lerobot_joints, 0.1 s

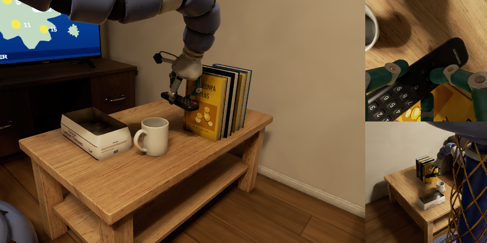R joints 11 7 9 20 43 -34 -25, 693 -253 153, 11 41 -90, 95 24 22, 36, tips 0 -33 146, 12 7 141, -26 17 146. Torso joints 480. Camera 79 -783 401, 72 58 -38, 65 -76 5
{"j1.pos": 11.0, "j2.pos": 7.1, "j3.pos": 8.9, "j4.pos": 20.5, "j5.pos": 42.7, "j6.pos": -33.9, "j7.pos": -24.6, "grip.pos": 25, "thumb_x.pos": 0.0, "thumb_y.pos": -32.6, "thumb_z.pos": 146.3, "index_x.pos": 12.1, "index_y.pos": 6.9, "index_z.pos": 140.8, "middle_x.pos": -26.4, "middle_y.pos": 17.1, "middle_z.pos": 146.2, "t1.pos": 479.8}

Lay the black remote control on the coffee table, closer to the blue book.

{"j1.pos": 11.2, "j2.pos": 5.6, "j3.pos": 6.5, "j4.pos": 23.6, "j5.pos": 38.9, "j6.pos": -34.2, "j7.pos": -8.2, "grip.pos": 15, "thumb_x.pos": 0.0, "thumb_y.pos": -20.2, "thumb_z.pos": 142.7, "index_x.pos": 12.1, "index_y.pos": 6.9, "index_z.pos": 140.8, "middle_x.pos": -16.0, "middle_y.pos": 0.1, "middle_z.pos": 140.0, "t1.pos": 479.8}
